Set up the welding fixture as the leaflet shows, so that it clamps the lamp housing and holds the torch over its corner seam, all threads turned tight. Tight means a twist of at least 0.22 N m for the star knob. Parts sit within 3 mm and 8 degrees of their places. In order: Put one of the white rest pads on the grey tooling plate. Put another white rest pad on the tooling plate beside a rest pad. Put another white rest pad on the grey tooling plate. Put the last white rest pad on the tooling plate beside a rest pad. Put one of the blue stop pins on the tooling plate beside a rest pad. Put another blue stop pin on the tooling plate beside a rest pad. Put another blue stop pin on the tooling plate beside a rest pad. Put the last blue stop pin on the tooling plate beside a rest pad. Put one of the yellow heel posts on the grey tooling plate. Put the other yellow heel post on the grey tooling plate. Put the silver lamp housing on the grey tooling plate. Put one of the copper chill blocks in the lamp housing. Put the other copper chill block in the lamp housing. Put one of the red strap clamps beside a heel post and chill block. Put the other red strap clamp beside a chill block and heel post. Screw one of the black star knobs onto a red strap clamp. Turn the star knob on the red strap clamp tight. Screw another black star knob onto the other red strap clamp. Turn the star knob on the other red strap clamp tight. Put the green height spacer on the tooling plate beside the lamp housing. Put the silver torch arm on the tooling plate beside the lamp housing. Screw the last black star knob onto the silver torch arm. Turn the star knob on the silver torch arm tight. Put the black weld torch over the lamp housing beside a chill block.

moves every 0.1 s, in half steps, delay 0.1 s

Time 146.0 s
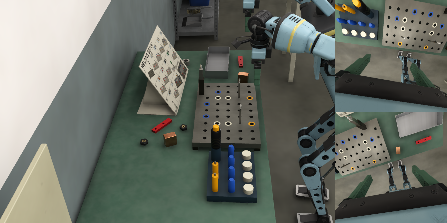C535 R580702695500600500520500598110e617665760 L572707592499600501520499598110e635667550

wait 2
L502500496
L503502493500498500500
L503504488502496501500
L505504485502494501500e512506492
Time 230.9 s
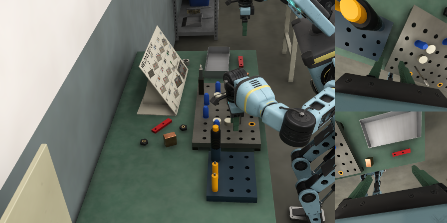C535 R583730744499600500511500599110e647701779 L550753575499600500494500600042e590705511

L492502400500478500500e562500455
L475502404498478499500e547500468
L458502411498480499500
L443504416500480500500
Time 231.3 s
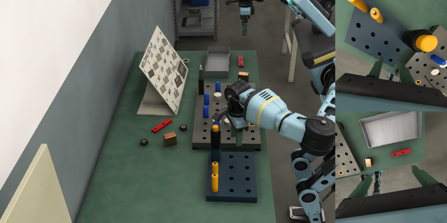C535 R584730744499600500511500599110e647701779 L545753551499600499476501597042e604707500

L434506422500482500500
L432508432498484499500
L438506448497488501500
L453502464499492502500
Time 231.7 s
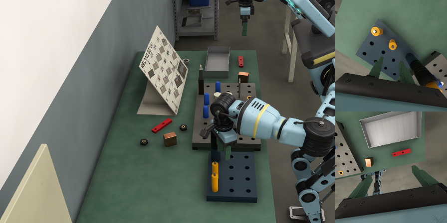C535 R583730744499600500511500599110e647701779 L531754537500600499464501593042e601708502

L470502478499494502500
L486502492
hold
hold
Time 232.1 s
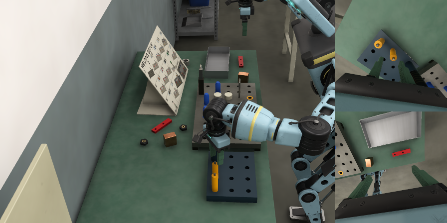C535 R583730744499600500511500599110e647701779 L527755534500600499462501592042e599708503

hold
L495510506
L491522511
L491538509e497504503
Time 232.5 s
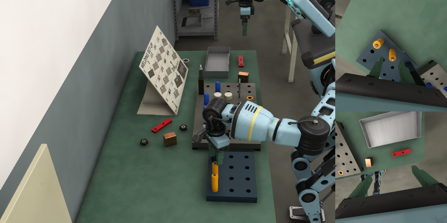C535 R584730744499600500511500599110e647701779 L526757535499600499462501592042e598709504

L497550503
L500546500
L503534499
L501520498
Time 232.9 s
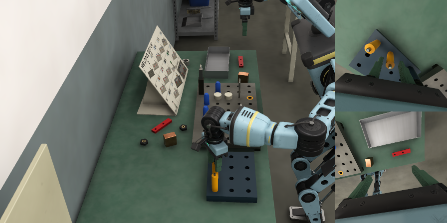C535 R583730744499600500511500599110e647702779 L526766536500600499462501592042e598710504

L500508500
hold
L500502500
L500502500502500501470
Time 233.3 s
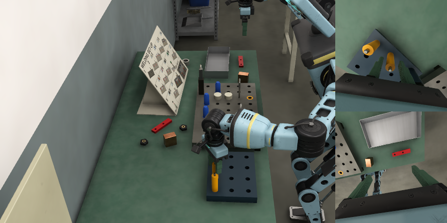C535 R583730744499600500511500599110e647702779 L526768535499600499462501592042e598711504

L500500500
hold
hold
hold
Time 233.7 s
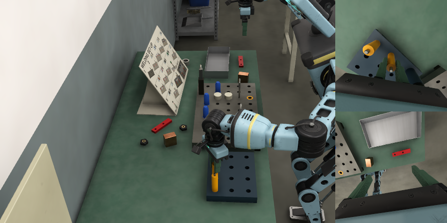C535 R583730744499600500511500599110e647702779 L526768535499600499462500592021e598711504

hold
L499496502
L499480502500500500500
L499458502
L501434503
